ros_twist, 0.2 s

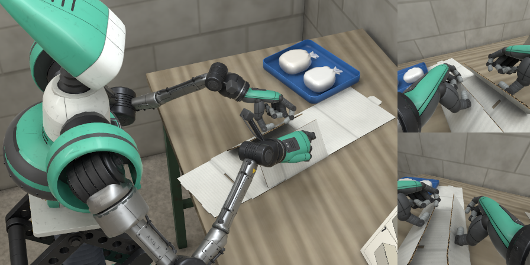R 559 -46 74, 22 53 -82, 97 -2 24, 25, tips 18 19 106, 17 74 108, 6 44 74, -10 40 66, -22 39 60. L 558 43 71, 21 -53 -82, -97 -1 -24, 13, tips 16 -28 103, 17 -69 107, 6 -44 65, -10 -40 59, -21 -40 53. Base. Camera 42 -1211 1253, 17 73 -66, 96 -27 -5

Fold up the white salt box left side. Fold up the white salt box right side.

right_twist: {linear: {x: -0.030, y: -0.102, z: 0.105}, angular: {x: -0.42, y: -0.10, z: 0.77}}
right_gripper: {position: 0.025}
right_thumb: {thumb_x: -0.006, thumb_y: 0.000, thumb_z: 0.000}
right_index: {index_x: 0.000, index_y: 0.000, index_z: 0.000}
right_middle: {middle_x: 0.000, middle_y: 0.000, middle_z: 0.000}
right_ring: {ring_x: 0.000, ring_y: 0.000, ring_z: 0.000}
right_little: {little_x: 0.000, little_y: 0.000, little_z: 0.000}
left_twist: {linear: {x: -0.029, y: 0.094, z: 0.101}, angular: {x: 0.46, y: -0.08, z: -0.76}}
left_gripper: {position: 0.022}
left_thumb: {thumb_x: -0.004, thumb_y: 0.009, thumb_z: 0.005}
left_index: {index_x: 0.000, index_y: -0.007, index_z: 0.003}
left_middle: {middle_x: 0.000, middle_y: 0.000, middle_z: 0.010}
left_ring: {ring_x: -0.005, ring_y: -0.006, ring_z: 0.004}
left_little: {little_x: -0.002, little_y: -0.001, little_z: 0.008}
cmd_vel: {linear: {x: 0.000, y: 0.000}, angular: {z: 0.00}}
